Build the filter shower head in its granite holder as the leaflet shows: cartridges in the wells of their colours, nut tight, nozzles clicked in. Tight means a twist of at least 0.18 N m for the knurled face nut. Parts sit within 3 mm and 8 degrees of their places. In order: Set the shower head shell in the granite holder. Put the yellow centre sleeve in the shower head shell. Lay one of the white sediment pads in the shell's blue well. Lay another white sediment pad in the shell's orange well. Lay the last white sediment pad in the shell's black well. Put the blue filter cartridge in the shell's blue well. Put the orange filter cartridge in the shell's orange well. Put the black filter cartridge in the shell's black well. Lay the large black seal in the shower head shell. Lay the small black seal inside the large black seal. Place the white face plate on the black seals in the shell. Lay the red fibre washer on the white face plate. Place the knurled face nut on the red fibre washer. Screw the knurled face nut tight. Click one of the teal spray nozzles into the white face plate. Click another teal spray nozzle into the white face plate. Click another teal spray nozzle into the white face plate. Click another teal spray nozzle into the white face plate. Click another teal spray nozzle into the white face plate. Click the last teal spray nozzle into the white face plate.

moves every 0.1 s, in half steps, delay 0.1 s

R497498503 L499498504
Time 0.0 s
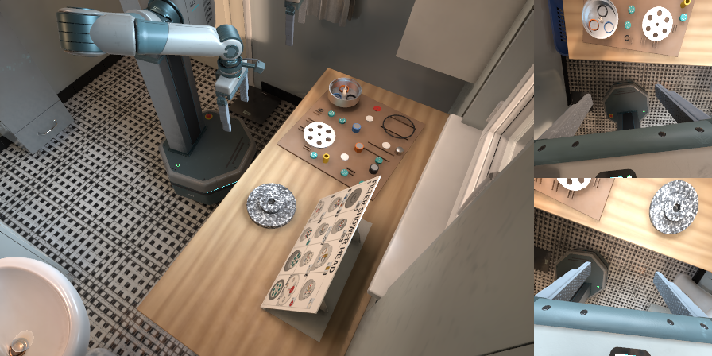C557 R471710449500600500463500407128e390622433 L523692528500600500463500407128e539638610

L509508503500496500500
L525522500500490500500
R500498503 L545542497500482500500
L565558494500474500500
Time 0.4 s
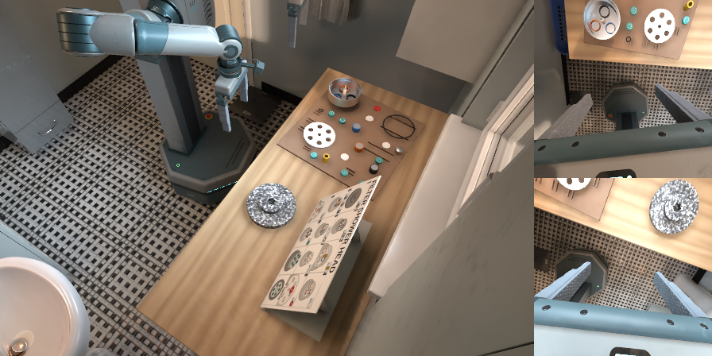C557 R471711449500600500463500407128e390622433 L525694527500600500467500406128e539639610

L579570493500468500500
L586578492499466499500
L588580490499466499500
L589580492499466499500
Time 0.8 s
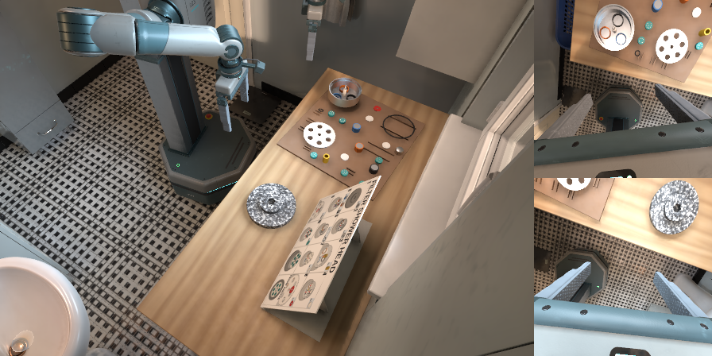C557 R471711449500600500463500407128e390622433 L540707525499600500486500401128e542647610

L590582490499464499500
L590582490499464499460
L590582490500464497460e505550474
L590580490500464497460e501544470
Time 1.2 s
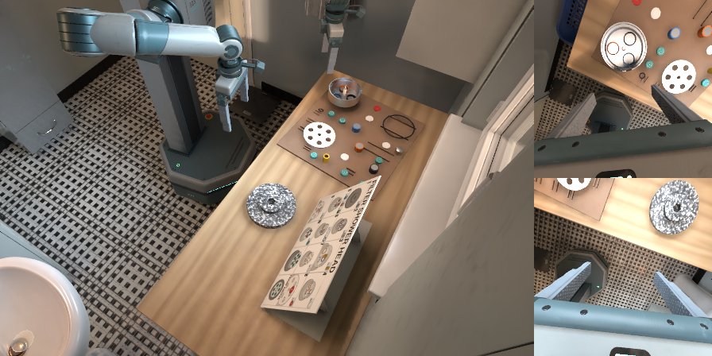C557 R471711449500600500463500407128e390622433 L556722523499600500508500400098e544657608

L585580490500466497460e500548466
L581578492499468499460
L566572492499472499479
L549560495499476499500
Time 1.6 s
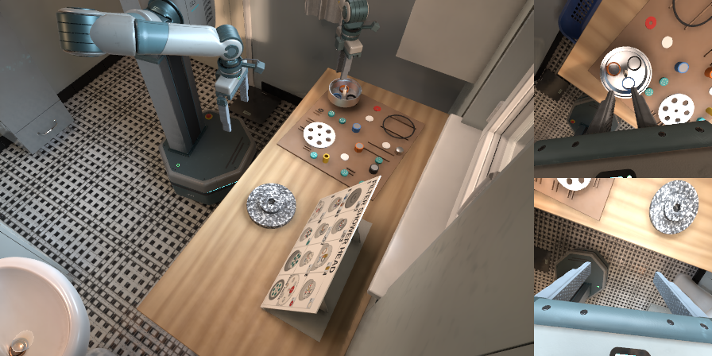C557 R471711448500600500463500407128e390622433 L571737521499600501528501404026e545665603

L528540497499484496500
L513520501
L503504503
hold
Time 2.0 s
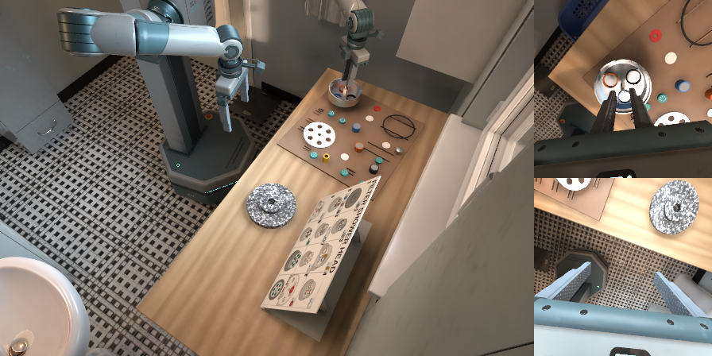C557 R471711448500600500463500407128e390622433 L576744521500600500537500407026e545671600

hold
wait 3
L496496504
hold
L499496504
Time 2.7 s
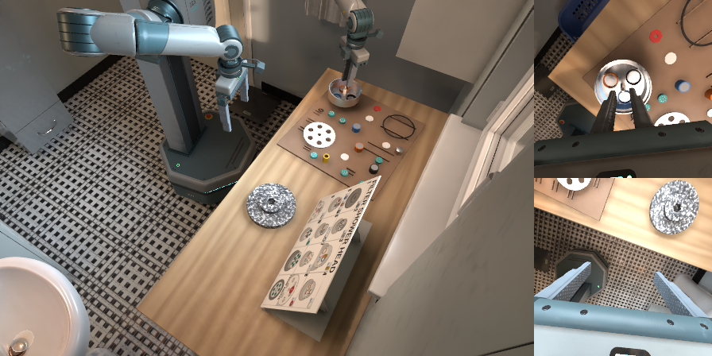C557 R471711449500600500463500407128e390622432 L576744521500600500537500407026e545671600

hold
hold
hold
L499508501
L497520500
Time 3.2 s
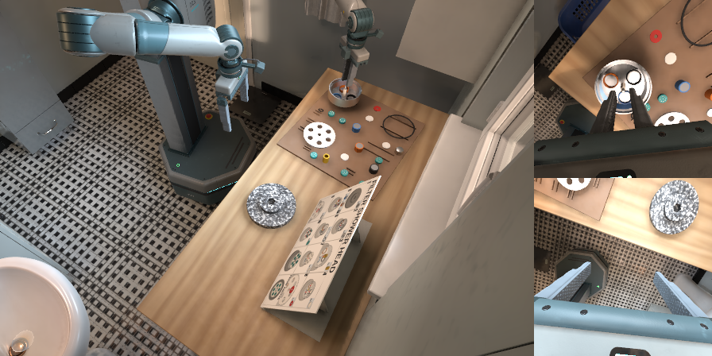C557 R471711449500600500463500407128e390622432 L576743521500600500537500407026e545671601

L499536501
L499544501
L499546504
L497542503
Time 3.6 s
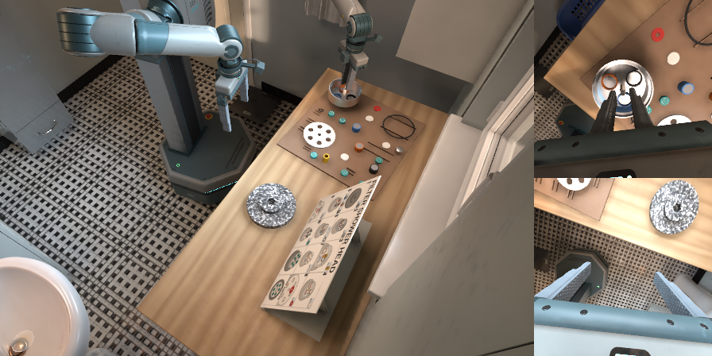C557 R471711449500600500463500407128e390622432 L576749521500600500537500407026e545674600

L497534503499500501500
L499524501
hold
L499504501
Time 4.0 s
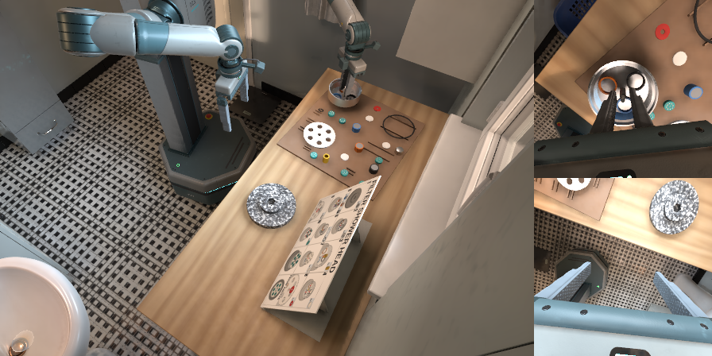C557 R471711449500600500463500407128e390622433 L576756521500600500537500407026e545678600

hold
L497500503500500500474
L499498504
hold
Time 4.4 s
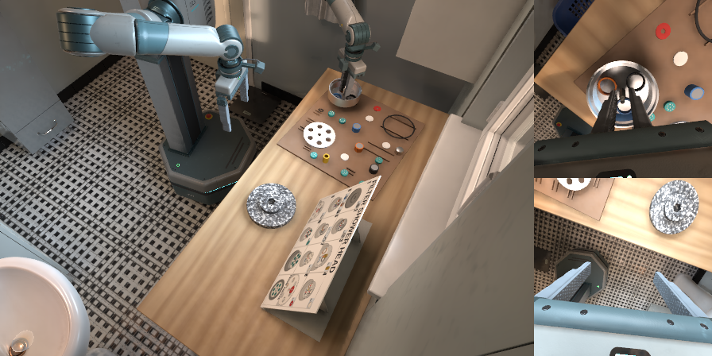C557 R471711449500600500463500407128e390622433 L576757521500600500537500407011e545678600

hold
L499488504
L499470504
L496448499
R497496503 L490432490
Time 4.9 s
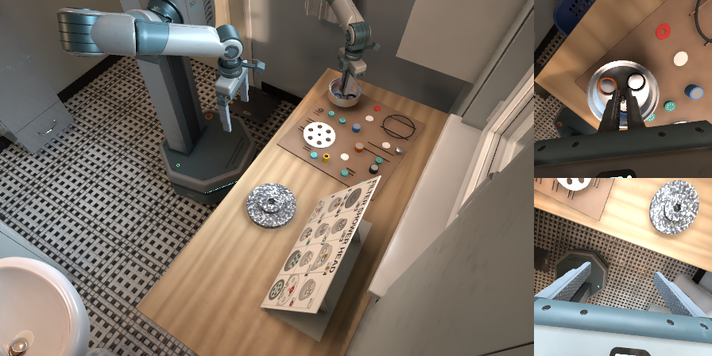C557 R471711448500600500463500407128e390622433 L576755521499600500537500407011e545678600

L483434478
L477454466
L477474466
hold
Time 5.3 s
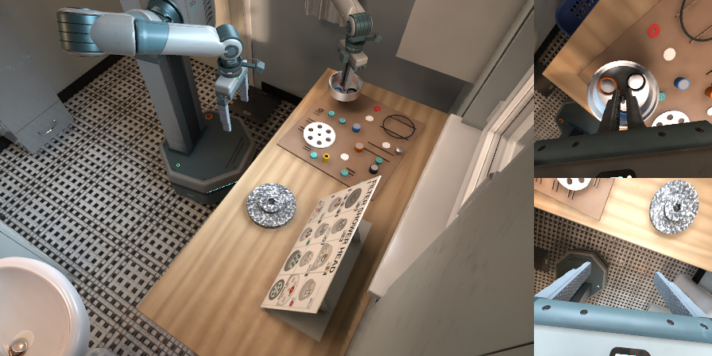C557 R471710449500600500463500407128e390622433 L574745517499600500537500407011e544672597

hold
L497496503
hold
hold
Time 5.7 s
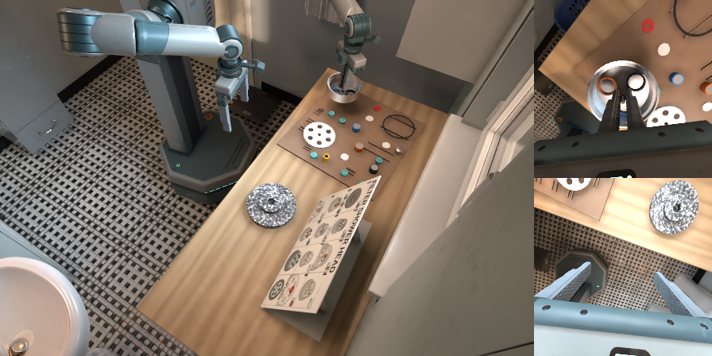C557 R471710448500600500463500407128e390622433 L573744514500600500537500407011e543672595

B501500497
B503499490
B505497480
B508495469
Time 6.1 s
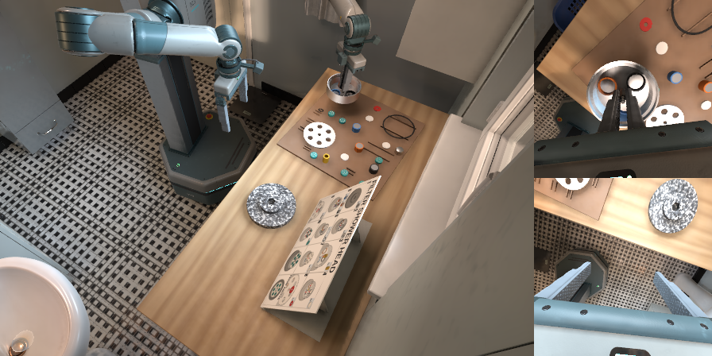C557 R470710448500600500462500407128e389622432 L572744512499600500536500407011e543672592

B511493459
B513492450
B515491442
B517490435
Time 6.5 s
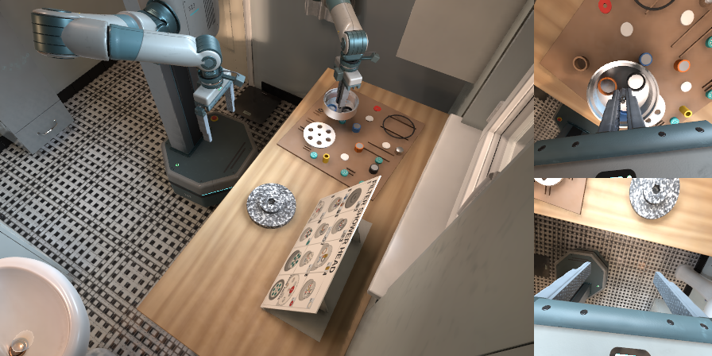C557 R456711436500600500451500413128e373622431 L565744488499600500524500403011e546672571

B518489430
B518488426
B519487423
B520487422
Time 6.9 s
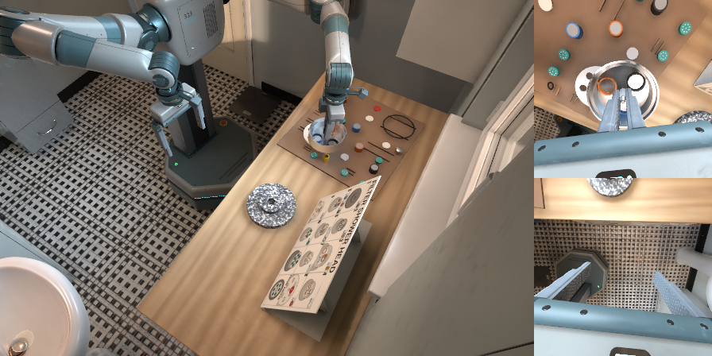C557 R429711421500600500434500425128e347622434 L547744449499600500503500400011e546672534

B520487422
B519488424
B518489428
B517489434
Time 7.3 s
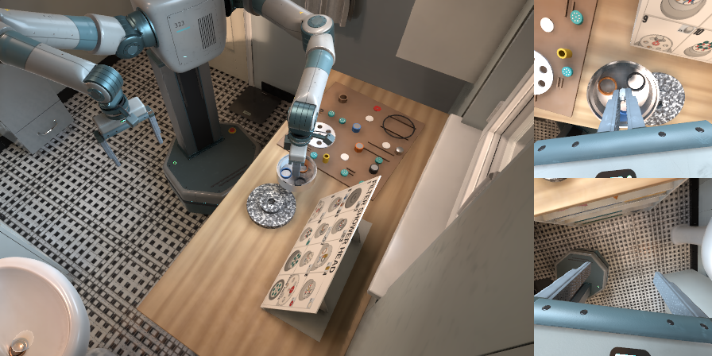C557 R395711411500600500418500443128e319622443 L516744410500600500479500402011e536672493

B516490440
B513492447
B511493456
B509495466
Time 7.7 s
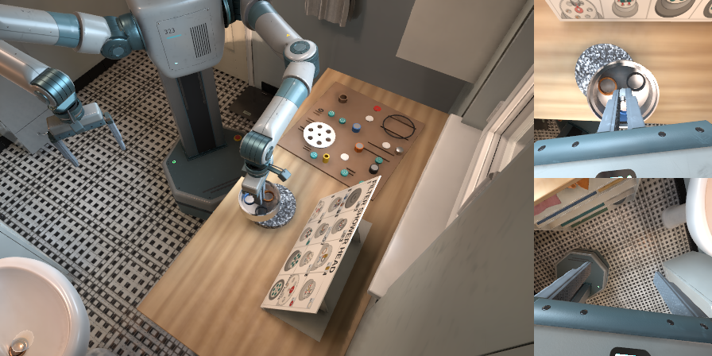C557 R368711409500600500409500459128e298622455 L486744385500600500461500408011e521672464

B506497476
B503498487
hold
hold
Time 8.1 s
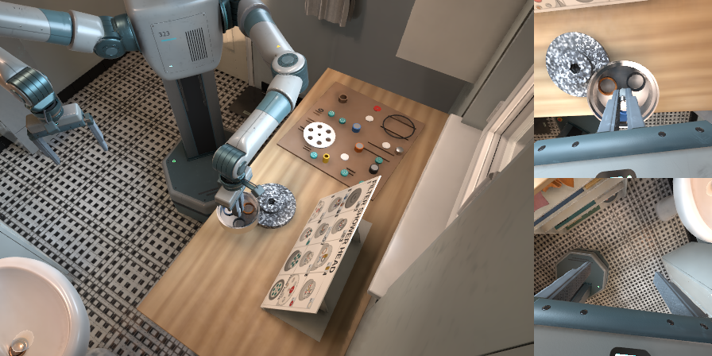C557 R356711410500600500406500466128e291622461 L472744377500600500454500411011e514672453

hold
hold
hold
L517496514500508500500
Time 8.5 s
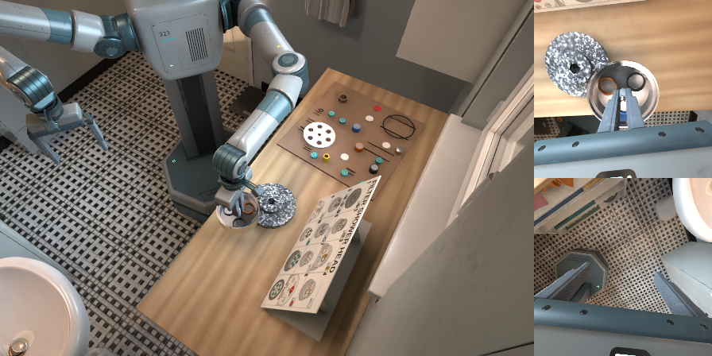C557 R356710410500600500406500466128e291622461 L473744377499600500454500411011e513672453

L536494526500518500500
L558492540500528500500
L571492550500536500500
L580492558500540500500
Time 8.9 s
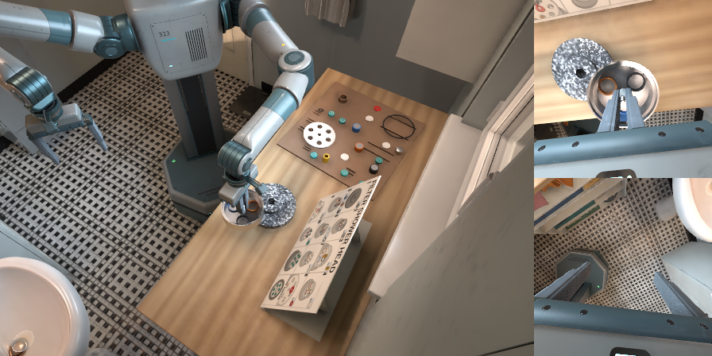C557 R356711410500600500406500466128e291622461 L477744381500600500446500416011e520671455

L583492561500544500500
L581492560500544500500
L578496557500542500500
L566502547500534500500
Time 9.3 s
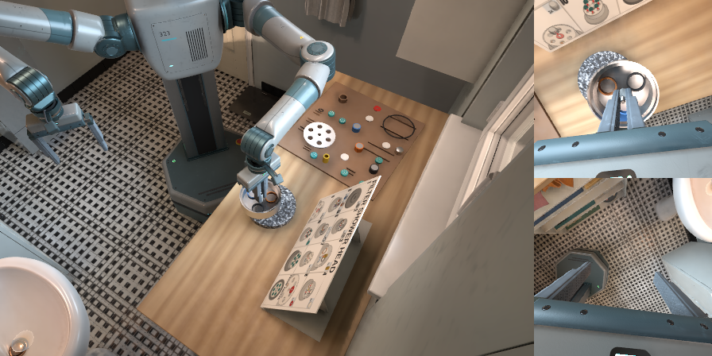C557 R356710410500600500406500466128e291622461 L492743391500600499426499433011e536670464

L550510535503526500500
L527510521503516500500
L511508508
hold
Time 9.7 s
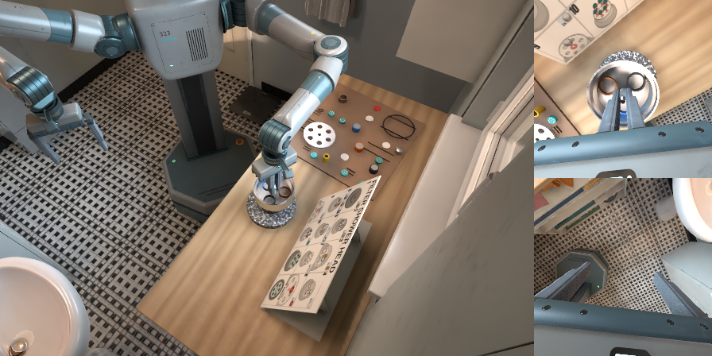C557 R357710410500600500406500466128e291622461 L501745397500600500415500447011e545672471

L500500503
hold
L501498504
hold
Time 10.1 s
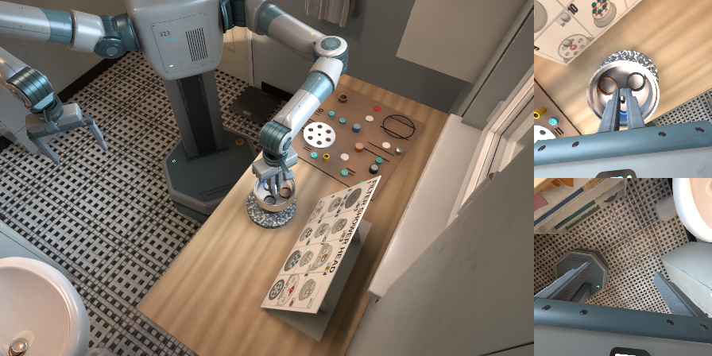C557 R356711410500600500406500466128e291622461 L501745397500600500415500448011e545672471

L500496503
L490496496
L481494490497498500500
L483496492
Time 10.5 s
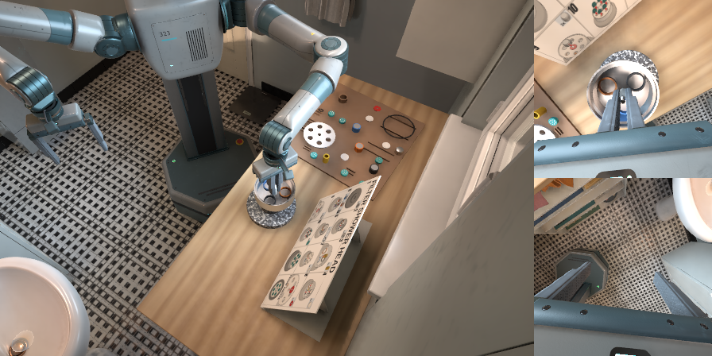C557 R356710410500600500406500466128e291622461 L501745397500600500415500448011e544672470

hold
hold
hold
L500508503
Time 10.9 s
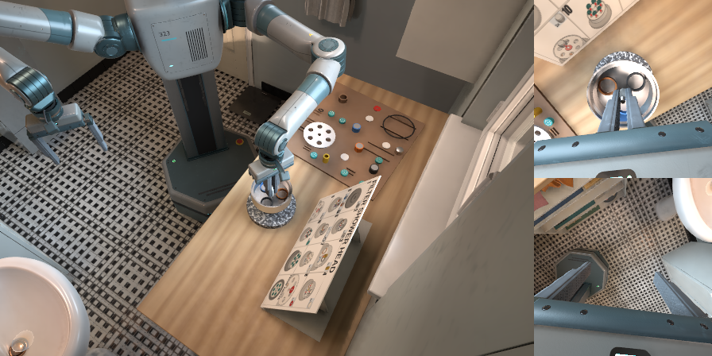C557 R356711410500600500406500466128e291622461 L499745396500600499415500447011e543672469

L500518503501500501500
L500530503
L500534503
L500530503
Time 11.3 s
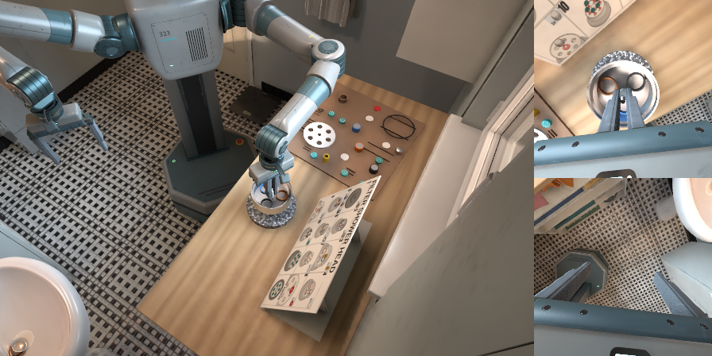C557 R356710410500600500406500466128e291622461 L499748396499600500415500447011e543674469

L501522504
hold
L500502503
hold
